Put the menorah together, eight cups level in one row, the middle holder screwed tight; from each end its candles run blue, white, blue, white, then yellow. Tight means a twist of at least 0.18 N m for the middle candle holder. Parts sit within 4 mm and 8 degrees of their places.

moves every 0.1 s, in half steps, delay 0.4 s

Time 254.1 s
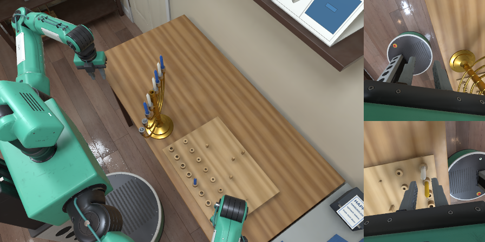C561 R530760288500600500415500447027e497701201 L406720425500600500600500503034e332690475

R500512500
hold
hold
R498496500500502500472
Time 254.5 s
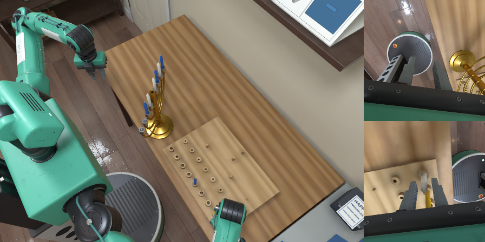C561 R530770287500600500415500447027e497702201 L406720425500600500600500503034e332690475

hold
hold
hold
hold
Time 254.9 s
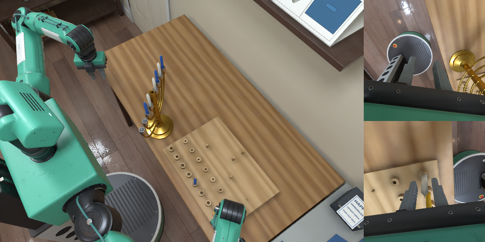C561 R530770287500600500415500448016e497702202 L406720425500600500600500503034e332690475

hold
R498478500
R498454500
R496438503
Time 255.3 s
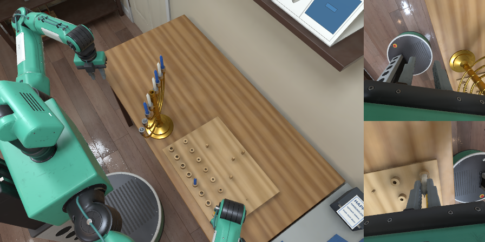C561 R530770287500600500415500448010e497702202 L406720425500600500600500503034e332690475

R493426509
R487416522
R479412537e526480527
R471416554e542470541
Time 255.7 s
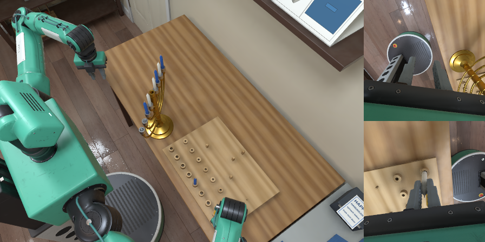C561 R530760288500600500415500448010e497701201 L406720425500600500600500503034e332690475

R467426569
R465440581
R463448588
R461452588e555456581
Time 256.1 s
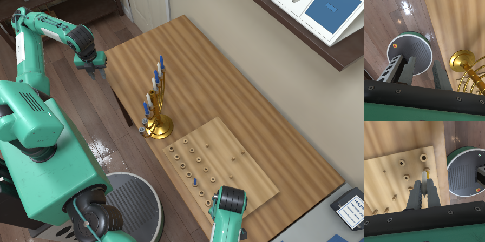C561 R526743296500600500415500448010e503697206 L406719424500600500600500503034e332689475

R457458586e550456584
R455458583e544460585
R450460579e536456586
R446460578
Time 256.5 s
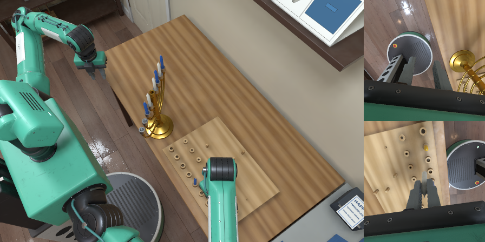C561 R519731314500600499415500448010e515688223 L406720425500600500600500503034e332689475

R442460576
R437462573
R433462570
R428464564e504452590
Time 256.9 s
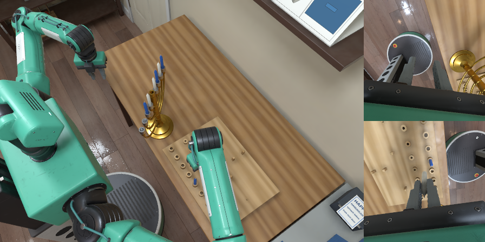C561 R508723333500600499415500448010e523679242 L406720425500600500600500503034e332689475

R423464559e497450585
R421462555e493454586
R418460553e487456586
R416462554e481456587
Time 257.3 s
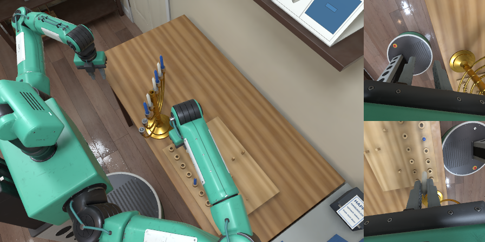C561 R494715348500600499415500448010e526669262 L406720425500600500600500503034e332689475

R414466552e475456588
R416470550e471460585
R419474545e468464577
R438488533
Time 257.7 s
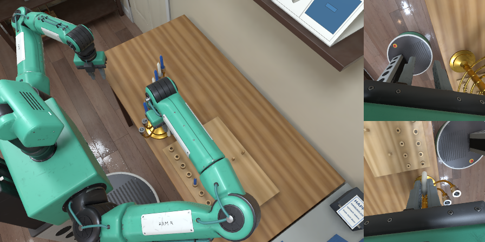C561 R474706363500600499415500448010e523658282 L406720425500600500600500503034e332689475

R460502521
R481506509
hold
hold
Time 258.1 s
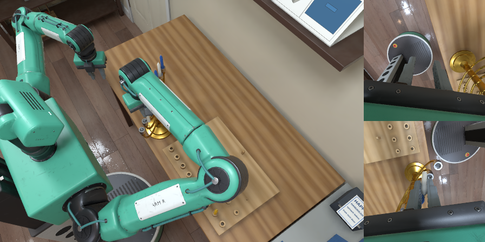C561 R459702371500600499415500448010e516650298 L406720425500600500600500503034e332689475

hold
hold
hold
R501498496
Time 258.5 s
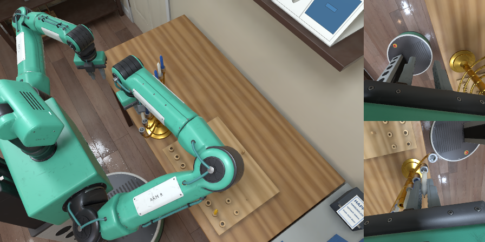C561 R457702373500600500415500448010e516650301 L406720425500600500600500503034e332689475

R501498494
hold
hold
hold
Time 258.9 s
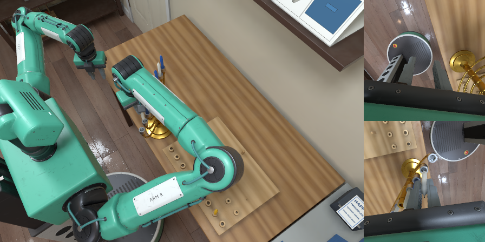C561 R457702373500600499415500448010e516650301 L406720425500600500600500503034e332689475

R500514498
R500528498
R499530496
R497526496
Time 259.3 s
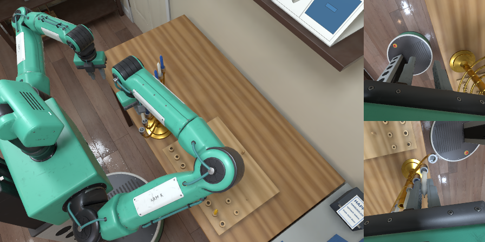C561 R457702373500600500415500448010e516650301 L406720425500600500600500503034e332689475

R497514496
hold
hold
R500504498
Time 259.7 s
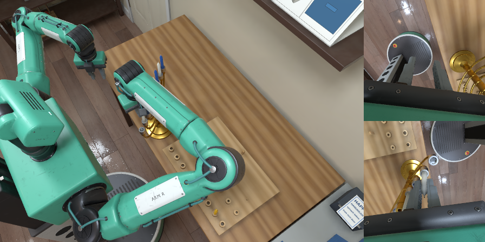C561 R457709373500600499415500448010e517652302 L406720425500600500600500503034e332689475

R502508498500500500514
R501506496500500500513
hold
hold
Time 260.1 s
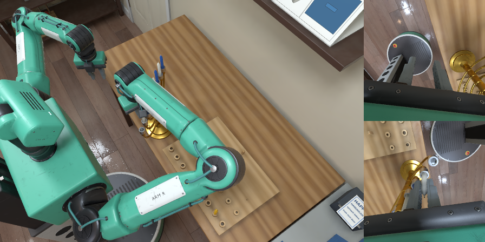C561 R457710373500600500415500448010e517653302 L406720425500600500600500503034e332689475

R500494498
R500472498
R500446498
R501434496e488472487
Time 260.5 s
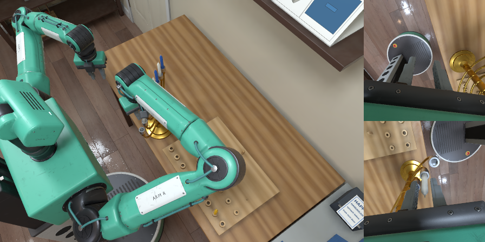C561 R457710373500600499415500448023e517653302 L406720425500600500600500503034e332689475

R505438491500498500504e490476483
R521460473e505494465
R542486454e521514443
R558510438e530528425
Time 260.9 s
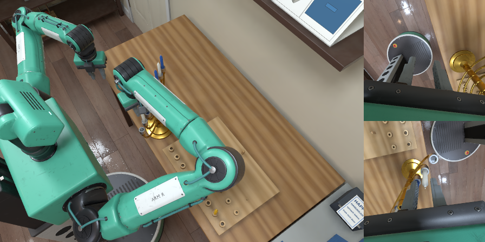C561 R457701373500600499415500448023e516649301 L406720425500600500600500503034e332689475

R565526431e533540417
R568538432e531546413
R564550435
R560558439
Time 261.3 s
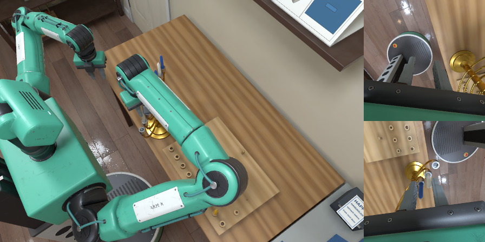C561 R465697364500600500415500447027e519651289 L406720425500600500600500503034e332689475

R557566444
R554574448
R550578453
R546580455e503554435
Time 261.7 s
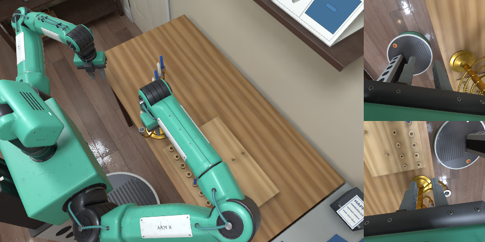C561 R480708351500600500415500447027e525662270 L406720425500600500600500503034e332689475

R543580458e498550442
R539582460e497552446
R537582461e495554446
R537582461e491548447
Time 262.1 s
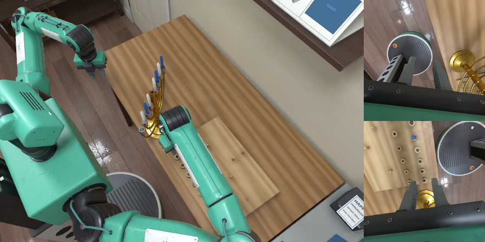C561 R491725340500600500415499447027e527676255 L406720425500600500600500503034e332689475

R533580463e489540451
R525570472
R516554482
R507528491
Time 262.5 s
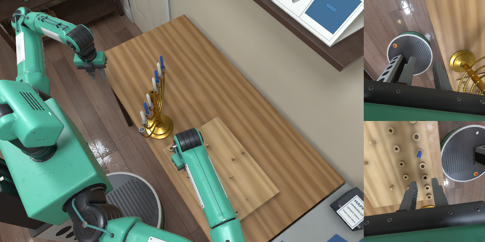C561 R501746331500600500415499447027e525687242 L406720425500600500600500503034e332689475

hold
R498498498502500500500
hold
hold
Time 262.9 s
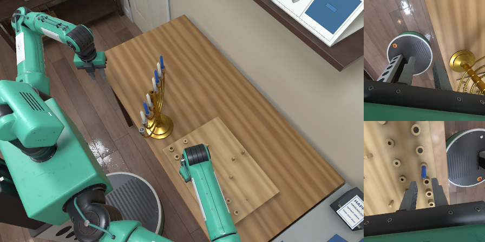C561 R504756327500600499415499447027e524693237 L406720425500600500600500503034e332689475

hold
hold
R498498502
hold
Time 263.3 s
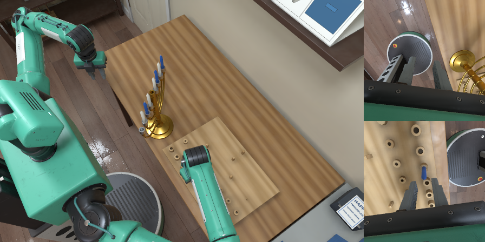C561 R504756327500600500415500447027e523693237 L406720425500600500600500503034e332689475

hold
hold
R498520498
R498542498
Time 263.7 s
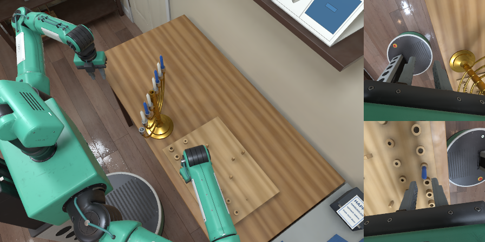C561 R504756328500600500415500447027e524693237 L406720425500600500600500503034e332689475

R500552498
R502552498500500498500
R499542496
R498526498
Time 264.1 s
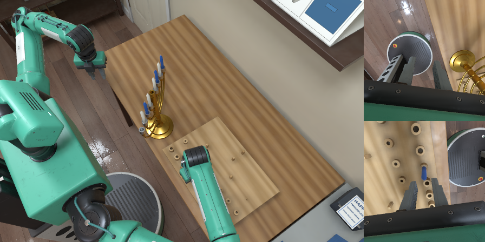C561 R504762328500600500415500447027e524695238 L406720425500600500600500503034e332689475

hold
R500502498
hold
R498500498500500500472
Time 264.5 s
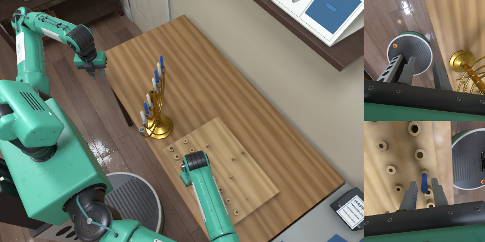C561 R504770328500600500415500447027e525699238 L406720425500600500600500503034e332689475

hold
hold
hold
hold
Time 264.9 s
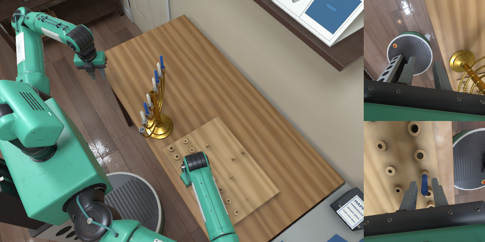C561 R505770328500600500415500447014e525699238 L406720425500600500600500503034e332689475

hold
R500476498e500482498
R498454500
R490438503
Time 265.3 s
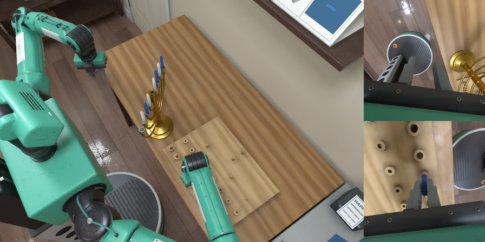C561 R504770328500600500415500447011e525699238 L406720425500600500600500503034e332689475

R483428508
R472416518
R461410525
R456408530e510448547
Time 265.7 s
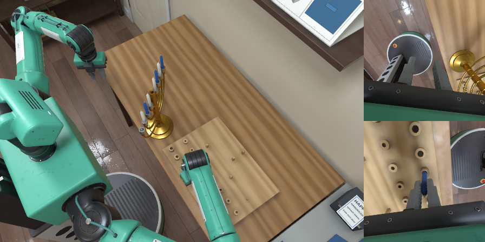C561 R503760328501600500415500447011e524695238 L406720425500600500600500503034e332689475

R454408532e507442554
R452408533e505444556
R452412533e503446556
R450416533e500444559
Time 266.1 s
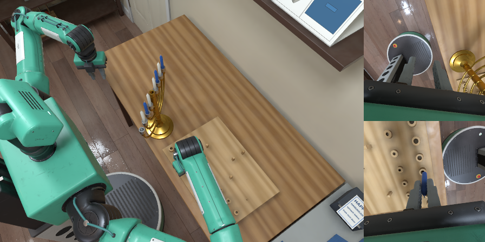C561 R496743333501600500415501447011e526686245 L406720425500600500600500503034e332689475

R448418535e496442561
R443424538
R437430541
R433436545
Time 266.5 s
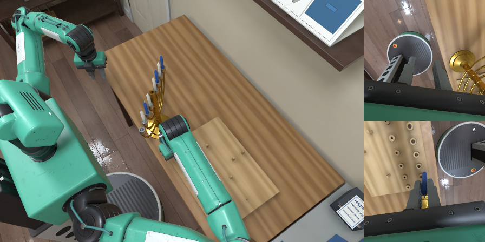C561 R486723341501600500415500447011e527673258 L406720425500600500600500503034e332689475

R430442552
R423454555e472446591
R420468553e467448587
R437490541
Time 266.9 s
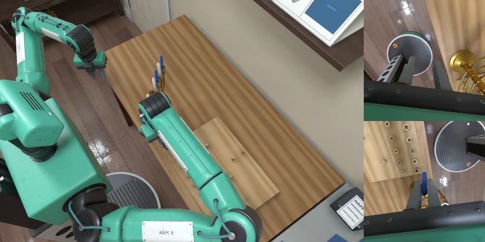C561 R473708350501600500415500447011e524660274 L406720425500600500600500503034e332689475

R461508525
R485510508
R498504498
hold
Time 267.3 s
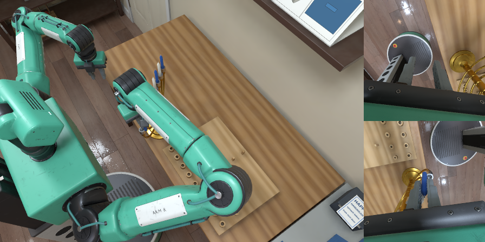C561 R457701362501600499415500447011e518649292 L406720425500600500600500503034e332689475

hold
R498498498
hold
hold
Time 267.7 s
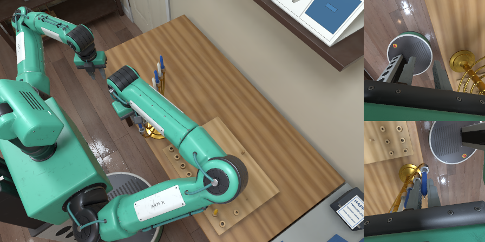C561 R455702363500600500415500447011e517649295 L406720425500600500600500503034e332689475

R501498494
hold
hold
hold
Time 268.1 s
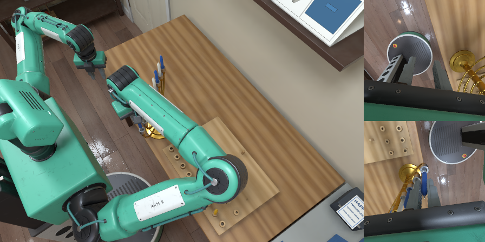C561 R455702364500600500415500447011e517649295 L406720425500600500600500503034e332689475

R498516498
R498530498
R499532496
R501528496
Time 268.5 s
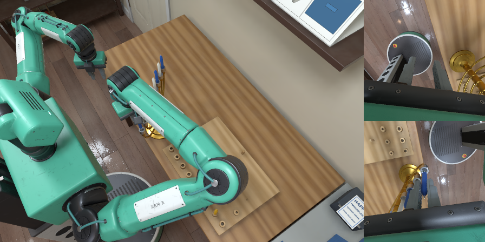C561 R455703363500600500415500447011e517649295 L406720425500600500600500503034e332689475

R501516496
hold
hold
R497504496
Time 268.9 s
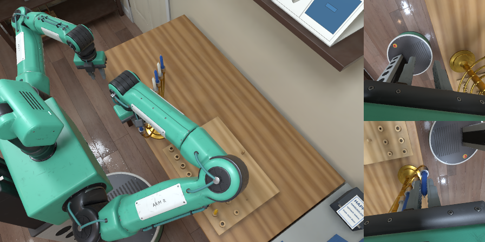C561 R455709363500600500415500447011e519652296 L406720425500600500600500503034e332689475

R499508496500500500515
R500506498500500500513
R500500498
hold
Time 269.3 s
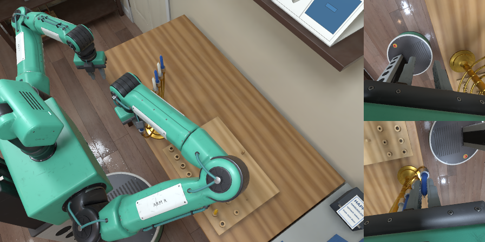C561 R455710363500600500415500447011e519653296 L406720425500600500600500503034e332689475

R499494496
R499472496
R501450496
R501438496e486474486
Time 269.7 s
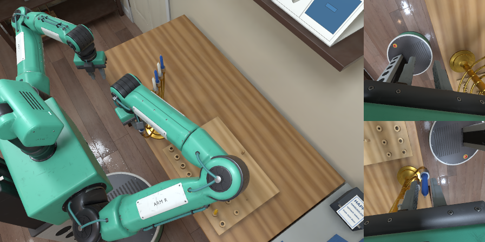C561 R455711363500600500415500447024e519653297 L406720425500600500600500503034e332689475

R505440493500500500504
R523458475
R544480454
R562500439
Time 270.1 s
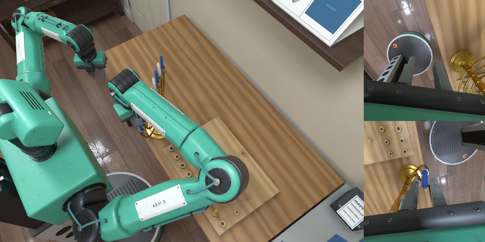C561 R455702363500600500415500447024e517649295 L406720425500600500600500503034e332689475

R570512432
R573518430e521544402
R571522428e515548399
R567530428e509554402
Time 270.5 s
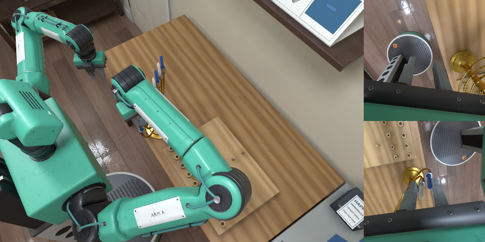C561 R464697355500600500415500447028e520652282 L406720425500600500600500503034e332689475

R565538429e503558405
R564544433e498560409
R564548435e492562412
R562556439e487560415
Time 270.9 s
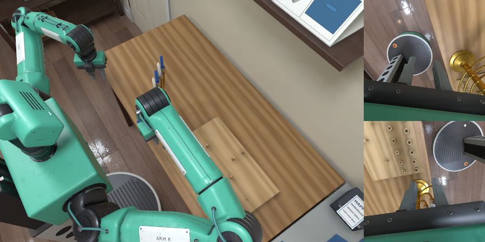C561 R480702340500600500415500447028e524663260 L406720425500600500600500503034e332689475

R561560441
R557562442
R553562442
R551566445
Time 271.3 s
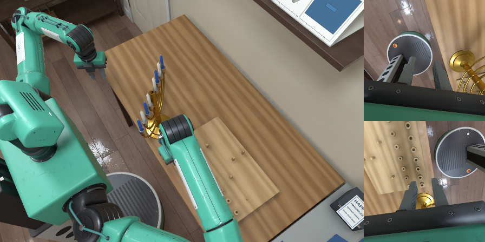C561 R494713326500600500415500447028e522676239 L406719425500600500600500503034e332689475

R551570447
R553572446
R552572449
R548574453
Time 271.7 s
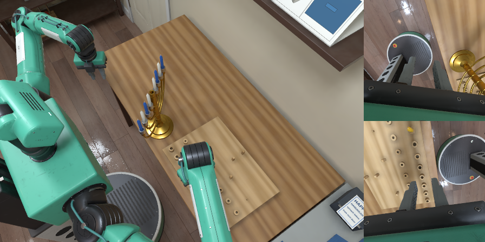C561 R507728314500600500415500447028e515689223 L406720425500600500600500503034e332689475

R543574456
R530562466
R517546476
R509526489
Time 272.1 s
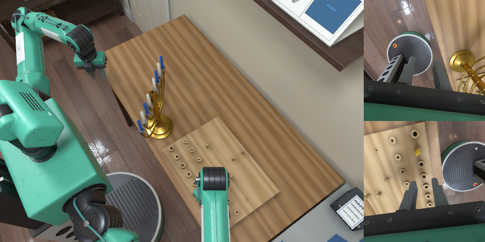C561 R518745303500600500415500447028e507697211 L406719425500600500600500503034e332689475

hold
R498498500
hold
hold
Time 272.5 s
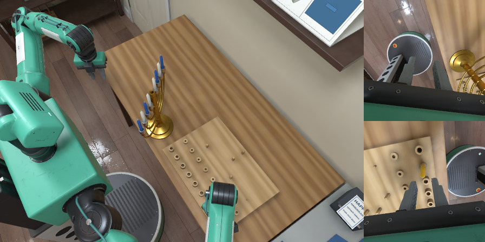C561 R523756297500600500415500447028e503700206 L406720425500600500600500503034e332689475

hold
R500522498
R502544500
R502554500
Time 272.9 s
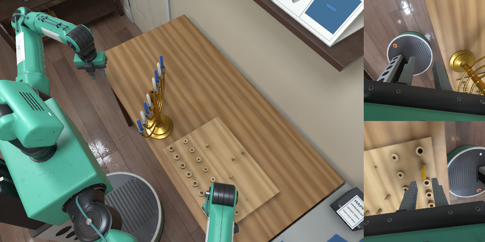C561 R523755297500600500415500447028e503700206 L406720425500600500600500503034e332689475

R502552500502502500500
R498540500
R496524501500500500500
R496510503
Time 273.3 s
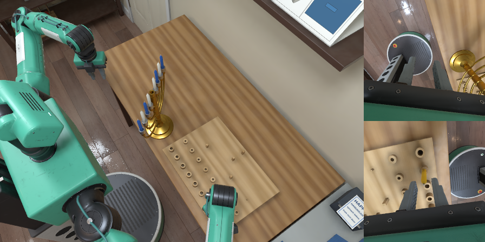C561 R524764297500600500415500447028e503701207 L406720425500600500600500503034e332689475

hold
hold
R500498498500500500472
hold
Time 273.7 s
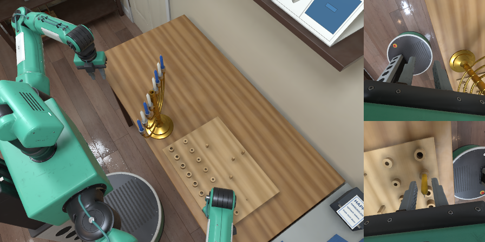C561 R524770298500600500415500448028e504702208 L406720425500600500600500503034e332689475

hold
hold
hold
hold
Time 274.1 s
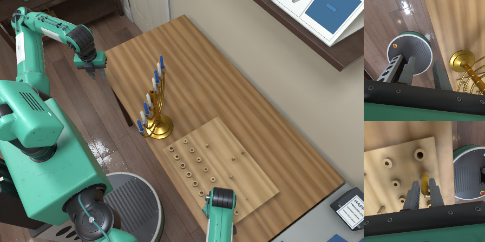C561 R524770297500600500415500448011e504702208 L406720425500600500600500503034e332689475

R498476500
R500454502
R497444510e507484507 Le504500499
R494444527
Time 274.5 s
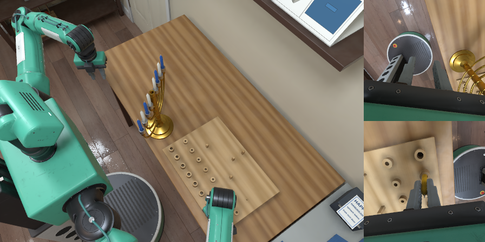C561 R524770297500600500415500448011e504702208 L406720425500600500600500503034e332689475

R487440554
R480438575
R477438586
R475440588
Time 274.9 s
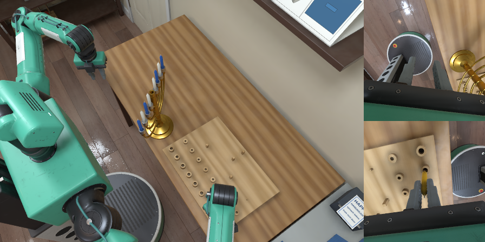C561 R524759300500600500415500448011e506699209 L406719424500600500600500503034e332689475

R474444590e552466590
R470444593e547460597
R466446591e540460600
R465446587
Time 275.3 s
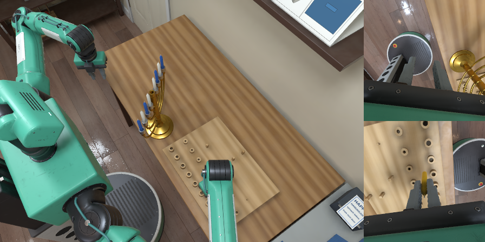C561 R519745321500600499415500448011e518694226 L406720425500600500600500503034e332689475

R463444586
R461444584
R459444582
R454446579e505458594
